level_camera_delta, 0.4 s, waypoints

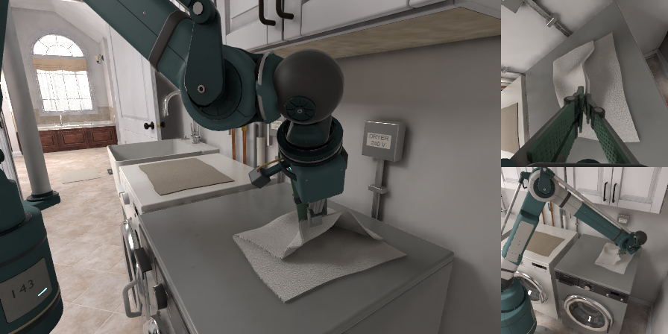R 123 241 501, 19 81 56, 20 52 -83, 3. Camera 1200, 0 26 96, 100 1 0

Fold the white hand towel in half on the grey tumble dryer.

R477539434494510501498
